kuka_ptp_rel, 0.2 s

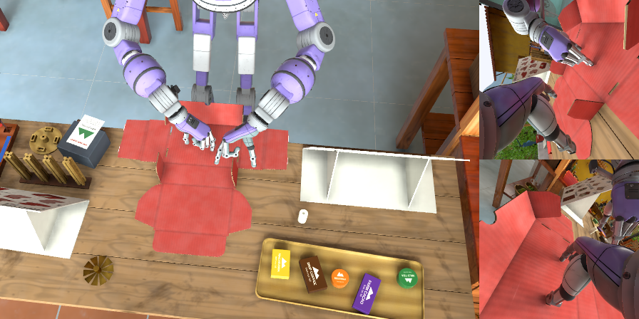R joints 64 23 -54 79 62 -56 -43, 532 -16 797, 15 -3 -99, 23 97 1, 51, tips 14 2 124, 15 91 126, 6 44 74, -10 40 66. L joints 65 31 -42 79 70 -49 -83, 638 116 888, 64 1 -77, 0 100 0, 68, tips 15 9 123, 15 -104 124, 6 -43 74, -10 -40 66. Torso joints 455. Base. Camera 1315 214 2142, -48 -6 -88, -10 100 -2

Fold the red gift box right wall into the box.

R: GRIP(35.9)
R: SET_thumb({thumb_x 1.4, thumb_y 1.1, thumb_z 0.0})
L: GRIP(71.4)
L: SET_thumb({thumb_x 0.0, thumb_y -1.1, thumb_z 0.5})
L: SET_index({index_x 0.0, index_y 1.1, index_z 0.5})
